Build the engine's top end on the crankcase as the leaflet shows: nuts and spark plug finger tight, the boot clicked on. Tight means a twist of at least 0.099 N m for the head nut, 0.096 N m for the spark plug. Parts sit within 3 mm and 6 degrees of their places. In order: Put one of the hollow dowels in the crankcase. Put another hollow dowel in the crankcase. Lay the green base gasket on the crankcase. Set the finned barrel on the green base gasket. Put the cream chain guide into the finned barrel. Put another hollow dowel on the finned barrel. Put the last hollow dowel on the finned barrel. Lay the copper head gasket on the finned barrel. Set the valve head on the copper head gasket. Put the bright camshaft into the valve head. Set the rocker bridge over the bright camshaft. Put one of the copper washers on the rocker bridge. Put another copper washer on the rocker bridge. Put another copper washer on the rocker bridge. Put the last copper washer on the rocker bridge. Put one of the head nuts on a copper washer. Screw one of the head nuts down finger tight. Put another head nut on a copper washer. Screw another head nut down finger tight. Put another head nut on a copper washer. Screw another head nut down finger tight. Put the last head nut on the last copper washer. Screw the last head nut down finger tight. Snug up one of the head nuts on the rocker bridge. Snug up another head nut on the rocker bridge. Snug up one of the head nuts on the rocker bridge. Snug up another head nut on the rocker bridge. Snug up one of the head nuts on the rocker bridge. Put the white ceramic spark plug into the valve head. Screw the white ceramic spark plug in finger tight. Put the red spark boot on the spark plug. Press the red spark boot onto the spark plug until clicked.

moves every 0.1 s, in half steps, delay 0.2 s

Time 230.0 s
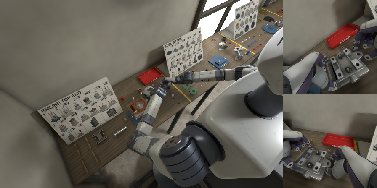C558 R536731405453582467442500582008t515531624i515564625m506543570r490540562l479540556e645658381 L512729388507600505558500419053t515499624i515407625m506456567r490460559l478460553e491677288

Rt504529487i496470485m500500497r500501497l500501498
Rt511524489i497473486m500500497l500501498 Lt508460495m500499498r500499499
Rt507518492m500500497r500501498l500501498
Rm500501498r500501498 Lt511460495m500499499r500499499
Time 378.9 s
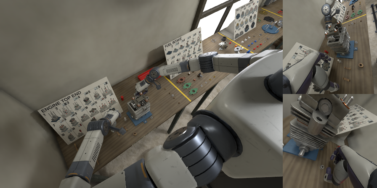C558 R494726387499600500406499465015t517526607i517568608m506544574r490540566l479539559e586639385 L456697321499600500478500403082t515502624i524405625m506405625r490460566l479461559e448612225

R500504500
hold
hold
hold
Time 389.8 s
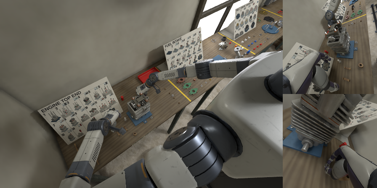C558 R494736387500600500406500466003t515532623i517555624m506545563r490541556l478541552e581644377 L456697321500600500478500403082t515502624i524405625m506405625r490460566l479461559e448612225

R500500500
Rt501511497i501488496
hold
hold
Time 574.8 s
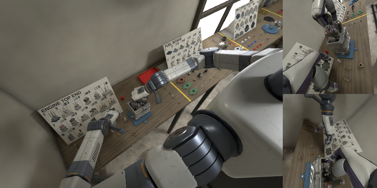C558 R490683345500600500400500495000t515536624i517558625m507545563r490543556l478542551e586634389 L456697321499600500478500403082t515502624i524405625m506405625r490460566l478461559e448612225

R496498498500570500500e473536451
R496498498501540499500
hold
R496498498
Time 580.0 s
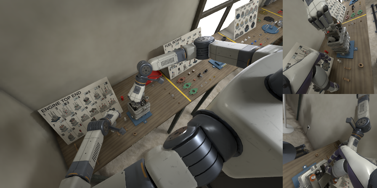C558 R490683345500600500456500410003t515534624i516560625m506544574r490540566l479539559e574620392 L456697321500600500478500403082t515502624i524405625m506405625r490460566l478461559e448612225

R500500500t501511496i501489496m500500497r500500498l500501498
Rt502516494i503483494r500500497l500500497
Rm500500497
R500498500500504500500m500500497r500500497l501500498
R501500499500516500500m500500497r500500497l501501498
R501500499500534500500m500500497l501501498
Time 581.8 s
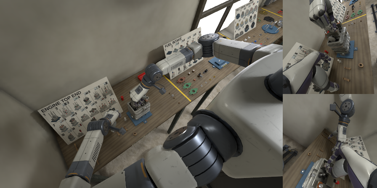C558 R490683345500600500417500444001t514535624i516558624m506545563r490542557l479541551e581619395 L456697321500600500478500403082t515502624i524405625m506405625r490460566l478461559e448612225

R500500500500574500500e533584465
R500500500499554501500
Rt506516495r500501500
R500500500501506501500
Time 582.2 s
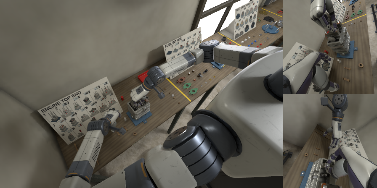C558 R490683345500600500405500468001t513536623i516558624m506545563r490542556l478542551e585629392 L456697321500600500478500403082t515502624i524405625m506405625r490460566l478461559e448612225

hold
hold
R500502500499542499500t507516494
R500500500499578499500
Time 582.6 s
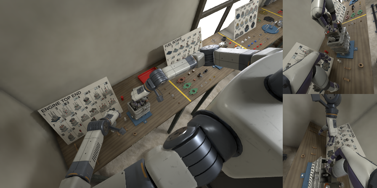C558 R490683345500600500402500479001t513536624i516558624m506545563r490543556l478542551e586632391 L456697321500600500478500403082t515502624i524405625m506405625r490460566l478461559e448612225

R500500500500572500500
R499500499501536501500
hold
hold
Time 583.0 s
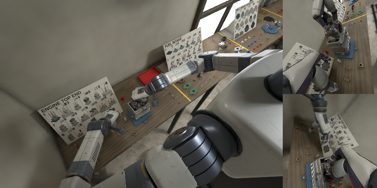C558 R490683345500600499401500513001t513536623i516558625m506545563r490543556l478542551e586639385 L456697321500600500478500403082t515502624i524405625m506405625r490460566l478461559e448612225

R500500500500542500500t508516495
R500500500500578500500e472540444
R500500497500572500500e471534447
hold
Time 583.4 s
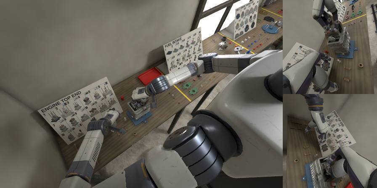C558 R490683345500600500403500523001t513536624i516558625m506545563r490543556l478542551e585640383 L456697321499600500478500403082t515502624i524405625m506405625r490460566l478461559e448612225

hold
R499510496501502499500t501506498i501493498
Rt501507497m500500501l500500501
Rt501508497i502491497
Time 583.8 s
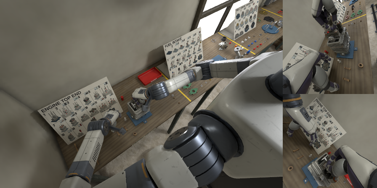C558 R490682345499600500415499552000t516541622i517554623m506545563r490543556l478542551e581644377 L456697321499600500478500403082t515502624i524405625m506405625r490460566l478461559e448612225

R500510497t501510496i502490496
R499508496t501508497i501492497r500500501
R499504496499498499500t500500499i500500499m500500503r500498503l501498502
R499504496499484499500t500491502i499509502m500499505r500499505l501497504
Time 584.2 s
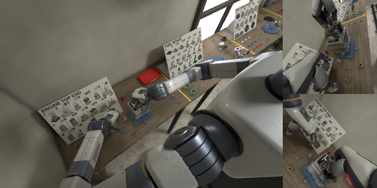C558 R490682345499600501415499553000t515541622i517553623m506545563r490543556l478542552e581645376 L456697321499600500478500403082t515502624i524405625m506405625r490460566l478461559e448612225

R499504496499458499500t500487502i498512502m500499507r500498507l500499504
R500506500499434499500t500486502i498513502m500499504l500499503
R501506504500422500500t500489501i499506501m500500502r500499505
R503504506500424500500t500497500m500500502r500500502l500500502e521452554
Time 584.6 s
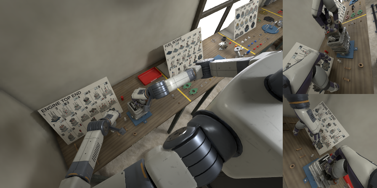C558 R489682344500600500408500539006t515532624i515562625m506544570r490541563l478539556e582644378 L456697321500600500478500403082t515502624i524405625m506405625r490460566l478461559e448612225

R501504504499438501500t500501500i500499500l501500502e510456543
R500502503499460501500m500500502
R500502500499480501500m500500502l500500502
Rt500501500
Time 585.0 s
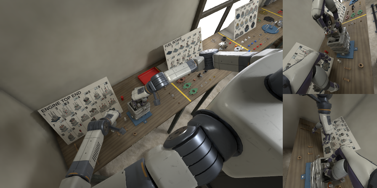C558 R490683345500600500400500495013t515527624i515566626m507544572r490540566l479539558e586636387 L456697321499600500478500403082t515502624i524405625m506405625r490460566l478461559e448612225

Rm500500502l500500501
hold
hold
hold
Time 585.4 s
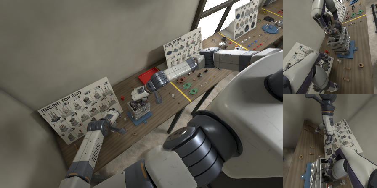C558 R490683345499600500400499490012t515528624i515565625m507544574r490540566l479539560e586634389 L456697321500600500478500403082t515502624i524405625m506405625r490460566l478461559e448612225

R500498500500496500500
R499498499500492500500
R500498500
hold
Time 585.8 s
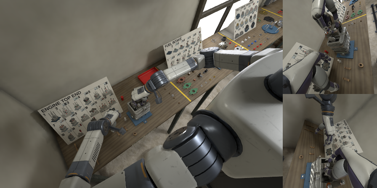C558 R490683345499600500401499490012t515528624i515565625m507544574r490540566l479539560e586634389 L456697321500600500478500403082t515502624i524405625m506405625r490460566l478461559e448612225

hold
Rt500504500i501495500
hold
Rt500504500i500495500
Rt500504500i500495500
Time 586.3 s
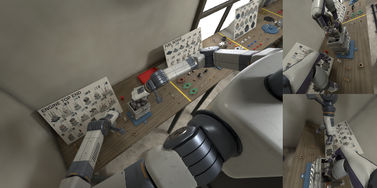C558 R490683345499600500401499487011t515528624i515565625m507544574r490540566l479539560e586633389 L456697321500600500478500403082t515502624i524405625m506405625r490460566l478461559e448612225

Rt500504500i500495500
Rt500504500i500499500
Rt500503499i501495498
Rt501511496i502486495m500500497r500500498l500501498
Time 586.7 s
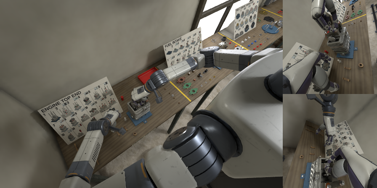C558 R490683345499600500401499487003t515534624i516559626m507544575r490540566l479539560e586633389 L456697321500600500478500403082t515502624i524405625m506405625r490460566l478461559e448612225

Rt502519492i504479491r500500497l501500497
Rt502521492i504477490m500500497l501500497
Rm500500497r500500497l501500497
Rm500500497r500500497
Rm500500497l500500498
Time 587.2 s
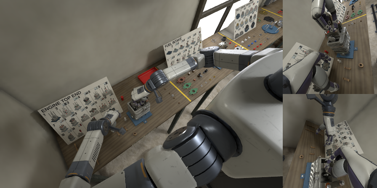C558 R490683345499600500401499487000t516535624i518558625m507544571r490540563l479539557e586633389 L456697321500600500478500403082t515502624i524405625m506405625r490460566l478461559e448612225

R500500497m500500497r500500497l500500498
hold
Rt510519492m500500497l500501498
hold
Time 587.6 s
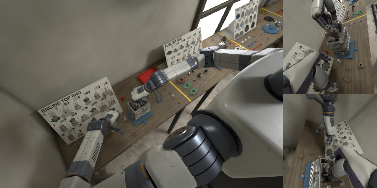C558 R490683345499600500401499487000t516535624i519557625m507544567r491540559l479539554e586633389 L456697321500600500478500403082t515502624i524405625m506405625r490460566l478461559e448612225

Rm500500499
hold
hold
Rt504518493
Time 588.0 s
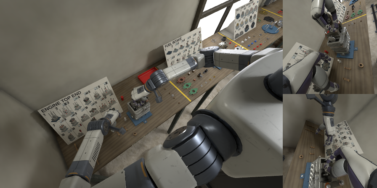C558 R490683346499600500401499487000t521535624i519557626m507544565r491540558l479540552e586633390 L456697321500600500478500403082t515502624i524405625m506405625r490460566l478461559e448612225

Rt504509496
Rt500508497r499500499
Rt497509496
Ri500491496
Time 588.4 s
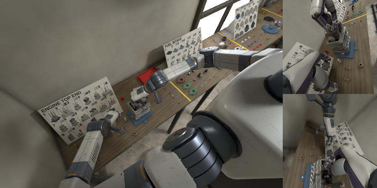C558 R489682344499600500401499486000t528546620i519551623m507544565r491540558l479540552e586633389 L456697321500600500478500403082t515502624i524405625m506405625r490460566l478461559e448612225

Rt496507497
hold
hold
hold
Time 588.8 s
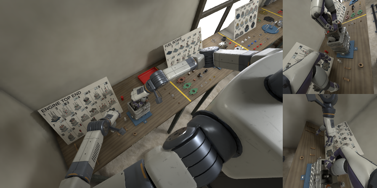C558 R489682344499600500401499486000t529548619i519551623m507544565r490540558l479540552e586633389 L456697321500600500478500403082t515502624i524405625m506405625r490460566l478461559e448612225

Rt503482505i502504501
hold
Rt503482504
Rt501484502i502504500
Rt500488501i501504500
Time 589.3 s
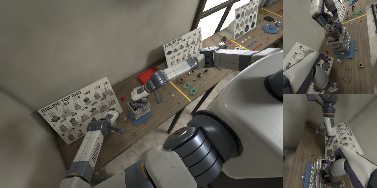C558 R489682344499600500401499486000t531534623i521553624m507544565r490540558l479540552e586633389 L456697321500600500478500403082t515502624i524405625m506405625r490460566l478461559e448612225

R500504506501500499500i499504500
Rt500497500i499505500
Ri498505500
Ri498505500
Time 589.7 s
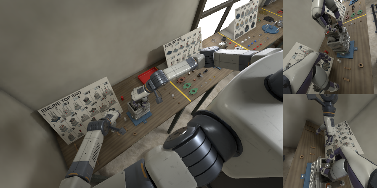C558 R490683345500600500401500486016t531521625i521559624m507544565r490540558l479540552e586633389 L456697321500600500478500403082t515502624i524405625m506405625r490460566l478461559e448612225

Ri500508502
Ri501505502
Ri501503501
hold
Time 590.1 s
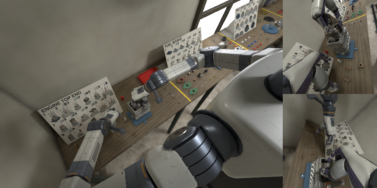C558 R490683345500600500401500486020t532520624i520566625m507544565r490540558l479540552e586633389 L456697321500600500478500403082t515502624i524405625m506405625r490460566l478461559e448612225

R499500501500498500500
R498500504500492500500
R498500510500486500500
R497502514500480500500
R497502514500478500500
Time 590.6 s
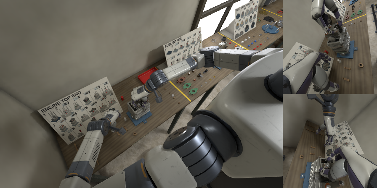C558 R489683345500600500401500485021t532520624i521568625m507544565r490540558l479540552e586633390 L456697321500600500478500403082t515502624i524405625m506405625r490460566l478461559e448612225

R497504511500482500500
R497502508500488500500
hold
hold
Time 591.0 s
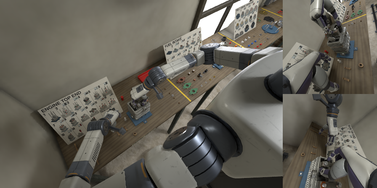C558 R489683347500600500404500473021t532520624i521568625m507544565r490540558l479540552e586629392 L456697321500600500478500403082t515502624i524405625m506405625r490460566l478461559e448612225

hold
Rt498511501i501495500
Rt498518498i501489497
Rt499519497
